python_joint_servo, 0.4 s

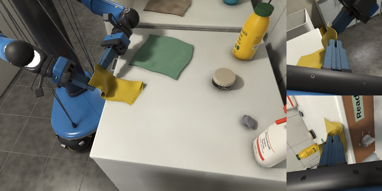R joints -15 -13 124 28 -60 -116, 470 -20 53, 61 58 -54, -45 -30 -84, 2. L joints 7 -19 116 -104 70 -105, 425 53 67, 48 -86 -18, -81 -36 -45, 2. Torso joints 642. Camera 902 -106 554, -48 31 -82, 60 80 -5
right.servo_j([-0.259, -0.233, 2.169, 0.482, -1.048, -2.017])
right.gripper.move(0.002)
left.servo_j([0.120, -0.324, 2.030, -1.813, 1.215, -1.836])
left.gripper.move(0.002)
torso.move(0.642)

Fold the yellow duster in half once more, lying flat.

right.servo_j([-0.219, -0.287, 2.250, 0.507, -1.089, -2.039])
right.gripper.move(0.000)
left.servo_j([0.120, -0.324, 2.030, -1.815, 1.216, -1.835])
left.gripper.move(0.000)
